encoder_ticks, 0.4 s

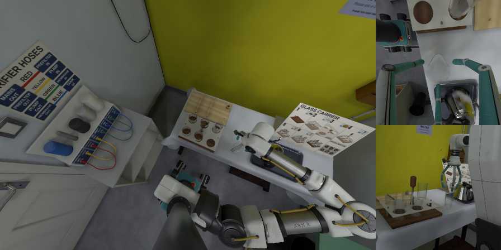R joints 124 55 -110 137 101 -81 110, 450 -181 138, 0 0 -100, 85 -53 0, 87, tips 0 -50 199, 43 25 200, -43 25 200. Torso joints 255. Base. Camera 134 19 994, 32 18 -93, 48 -88 -1
3456,2678,793,3610,3202,1129,3300,87,0,-50,199,43,25,200,-43,25,200,255,0,0,2048

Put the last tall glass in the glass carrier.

3450,2678,790,3614,3191,1134,3303,86,0,-48,200,43,25,200,-43,25,199,255,0,0,2048
